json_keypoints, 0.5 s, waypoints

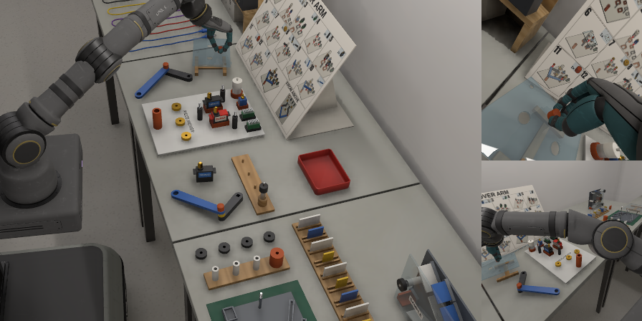R 582 351 58, 0 -1 -100, 100 -9 0, 3, tips 14 30 104, 17 52 105, 4 41 105. Camera 353 -1159 1134, 14 69 -71, 99 -16 4
{"arm": {"points": [581.5, 351.3, 177.7, 570.3, 351.6, 57.6, 593.4, 349.6, 57.7], "thumb": [13.8, 30.5, 103.7], "index": [17.4, 51.8, 105.1], "middle": [4.1, 40.9, 105.3]}}

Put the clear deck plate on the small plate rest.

{"arm": {"points": [581.5, 353.2, 166.0, 572.1, 354.2, 45.9, 592.0, 352.5, 46.0], "thumb": [14.4, 48.1, 96.6], "index": [16.5, 37.7, 99.2], "middle": [4.2, 37.8, 103.8]}}
